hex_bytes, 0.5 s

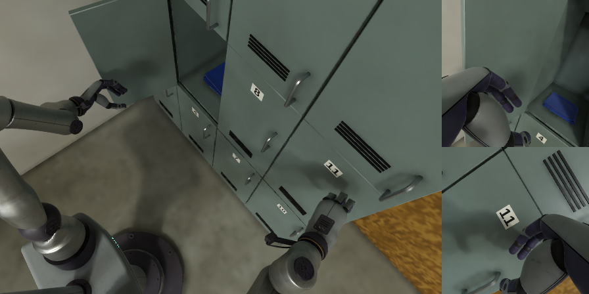R 338 795 141, 53 83 17, 41 -42 81, 42, tips 17 22 137, 25 81 138, 6 81 138, -15 82 134. L -294 981 582, 74 66 13, 12 6 -99, 42, tips 16 -22 136, 25 -81 138, 5 -81 138, -15 -81 134. Camera 1931, 6 92 38, 100 -6 0

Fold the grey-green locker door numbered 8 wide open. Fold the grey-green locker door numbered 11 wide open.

7E67A590E70C785486988800800800800800800800800800800800800B77A2DB7E85A869792998800800800800800800800800800800800800
